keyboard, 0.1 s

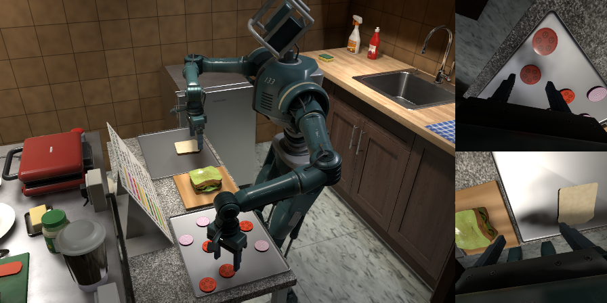R -131 790 1387, 0 100 -1, -34 1 94, 110. L -3 864 795, 0 100 1, -78 0 63, 62. Base. Camera 915, 0 52 85, 100 0 0

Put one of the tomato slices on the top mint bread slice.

R> a5 r3 w19
